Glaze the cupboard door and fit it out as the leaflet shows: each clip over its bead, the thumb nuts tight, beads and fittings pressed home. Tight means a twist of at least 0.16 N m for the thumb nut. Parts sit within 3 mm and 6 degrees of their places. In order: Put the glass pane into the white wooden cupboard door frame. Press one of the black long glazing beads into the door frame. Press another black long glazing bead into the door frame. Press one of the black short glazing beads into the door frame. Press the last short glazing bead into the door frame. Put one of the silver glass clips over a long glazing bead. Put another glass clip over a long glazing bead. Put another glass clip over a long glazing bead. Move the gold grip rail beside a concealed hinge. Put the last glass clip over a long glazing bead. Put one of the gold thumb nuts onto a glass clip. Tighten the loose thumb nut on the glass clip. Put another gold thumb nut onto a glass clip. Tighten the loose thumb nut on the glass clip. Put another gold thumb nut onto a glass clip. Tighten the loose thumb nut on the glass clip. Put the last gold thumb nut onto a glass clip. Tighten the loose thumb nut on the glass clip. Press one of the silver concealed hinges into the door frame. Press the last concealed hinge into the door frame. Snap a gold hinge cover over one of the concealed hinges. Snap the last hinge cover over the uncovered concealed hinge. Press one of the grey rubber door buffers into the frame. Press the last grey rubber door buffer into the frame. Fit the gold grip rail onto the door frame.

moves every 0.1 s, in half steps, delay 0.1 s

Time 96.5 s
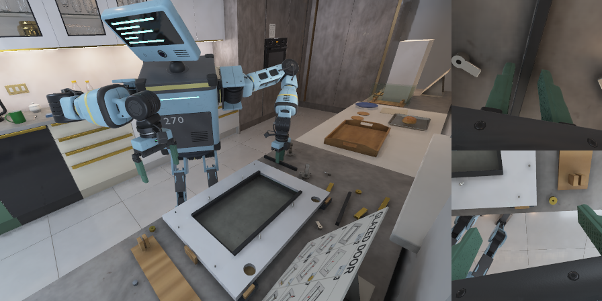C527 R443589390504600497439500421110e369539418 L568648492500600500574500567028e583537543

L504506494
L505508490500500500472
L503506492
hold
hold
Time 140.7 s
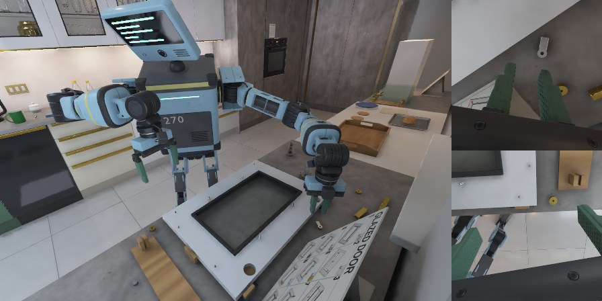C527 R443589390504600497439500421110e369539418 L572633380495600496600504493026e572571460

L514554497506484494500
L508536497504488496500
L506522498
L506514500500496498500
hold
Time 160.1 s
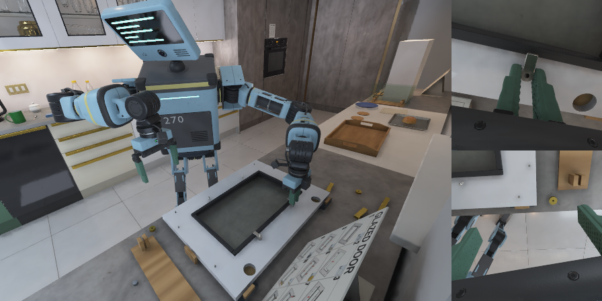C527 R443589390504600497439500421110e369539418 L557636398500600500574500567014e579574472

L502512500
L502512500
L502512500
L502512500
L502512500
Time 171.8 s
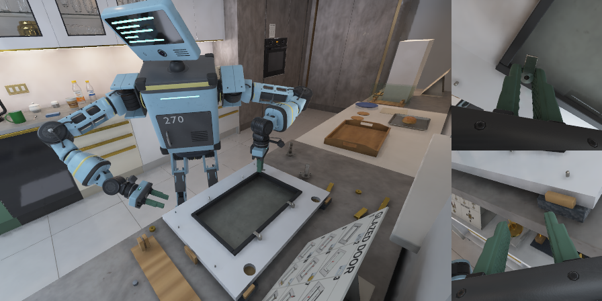C527 R430643415592537489488500401040e324574444 L532633450499600500454500411014e589566501

L437504488500532500500e476546442
L443504490500528500500
L455502493500524500500
L466502496500518500500
L476502496498512500500
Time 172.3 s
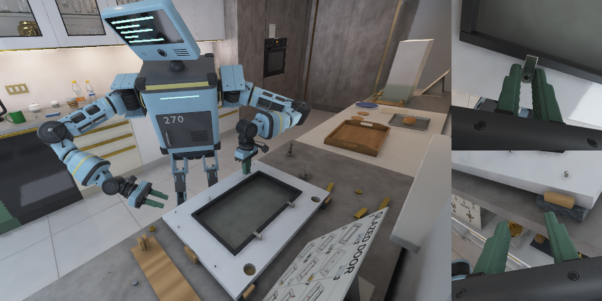C527 R430643415592537489488500401040e324573444 L517633448500600500431500428014e583578487

L484502497500508500500
L492502499500504500500
L496502498500502500500
hold
hold
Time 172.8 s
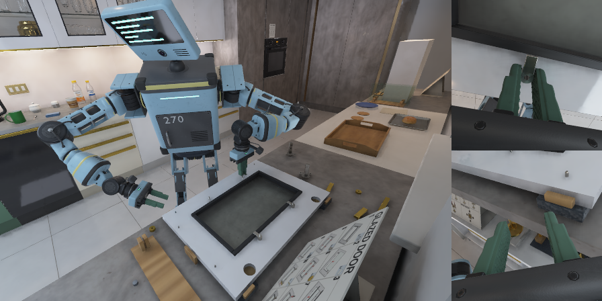C527 R430643415592537489488500401040e324573444 L513634447500600500426500433014e581581483

hold
L502500500
L504500498
L502502498
L500504500
L500506502
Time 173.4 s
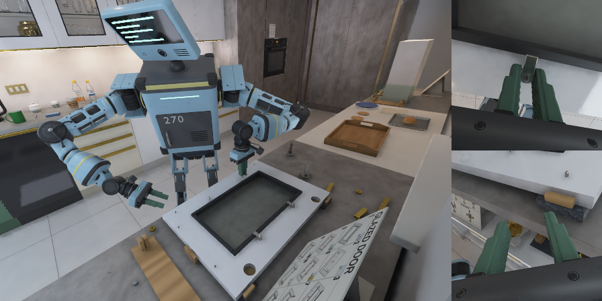C527 R430643415592537489488500401040e324573444 L513634446500600500426500433014e581581483

hold
L500504500
L498506500
L500508500
L500508500
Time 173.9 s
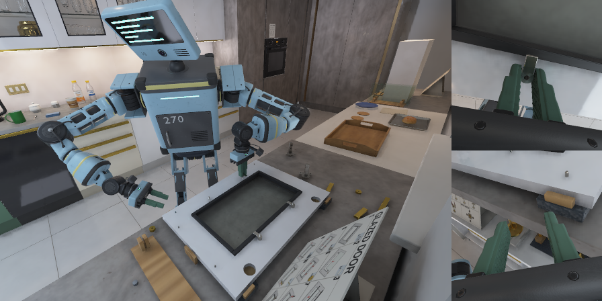C527 R430643415592537489488500401040e324573444 L513636447500600500426500433014e581581483

L502510500
L502512500
L500512500
L500512500
L500510500
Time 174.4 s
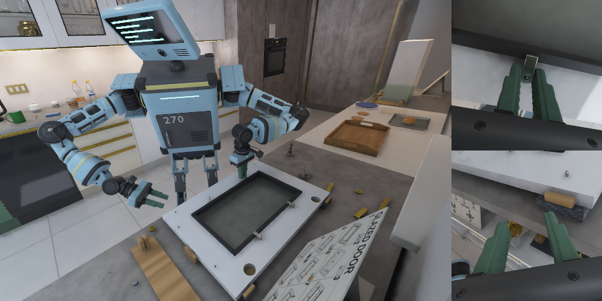C527 R430643415592537489488500401040e324573444 L513638447500600500426500433014e581582484

L500510500
L500510500
L500508500
L500506500
L500508500
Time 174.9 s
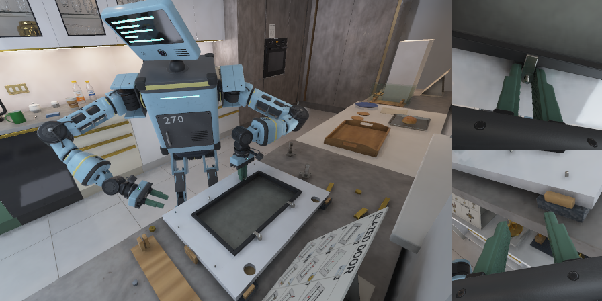C527 R430643415592537489488500401040e324573444 L513641447500600500426500433014e580583484

L500500500
hold
hold
hold
hold
hold
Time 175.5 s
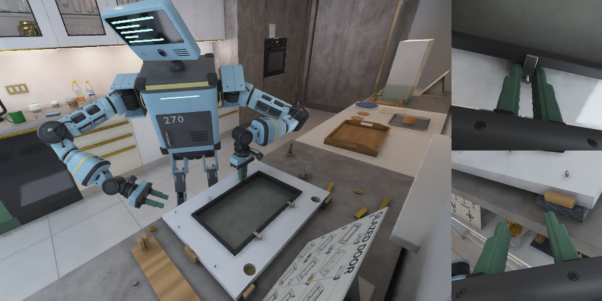C527 R430643415592537489488500401040e324573444 L513641447500600500426500433014e580583484

L500500500500500500514
hold
hold
hold
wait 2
L502474500
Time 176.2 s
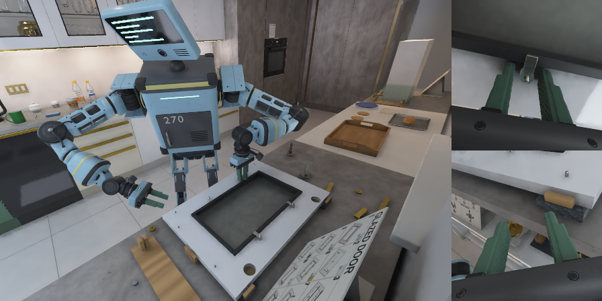C527 R430643415592537489488500401040e324573444 L513641447500600500426500433028e580583484

L510450497500496500500
L535444487500484500500
L561450480500472500500
L575460477500464500500
L577472479500464500500
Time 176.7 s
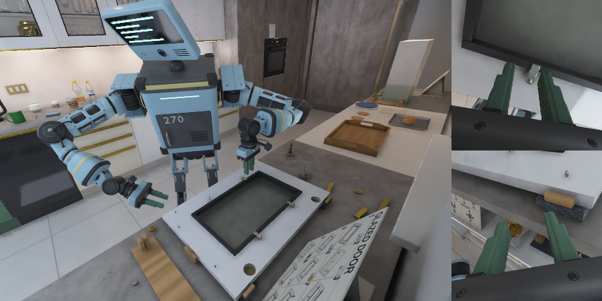C527 R430643415592537489488500401040e324573444 L522629444500600500437500423028e584576487

L577478477500464500500
L575480477500464500500
L573482479500464500500
L573484483500464500500
L575488487500464500500
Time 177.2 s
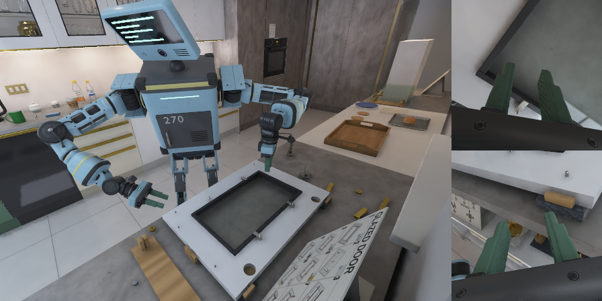C527 R430643415592537489488500401040e324573444 L542623438500600500466500406028e589564498

L575490489500464500500
L576492495500464500500
L578494498500464500500
L578494498500466498500
L578494498500466498500
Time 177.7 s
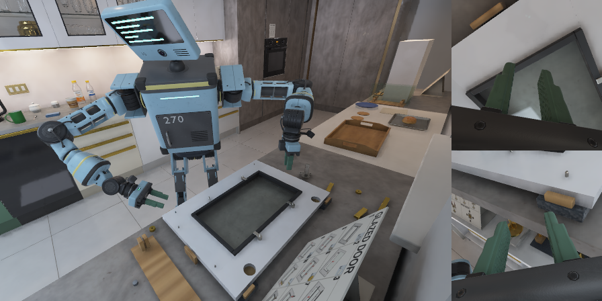C527 R430643415592537489488500401040e324573444 L563621436499600500499500400028e591556507

L578494500500464500500
L576494503500464500500
L576496503500464500500
L576496501500466500500
L576496499500466500500
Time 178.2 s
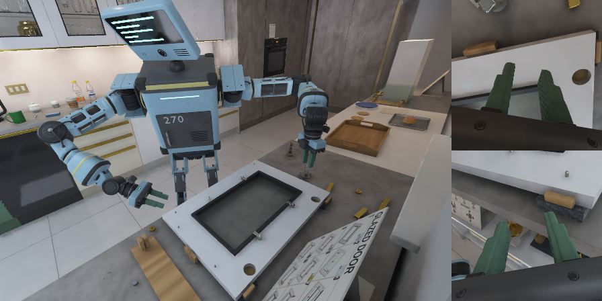C527 R430643415592537489488500401040e324573444 L584619437499600500533500405028e591551512

L578496496500464498500
L578496496500464498500
L576496499500464500500
L576496501500464500500
L576496503500466500500
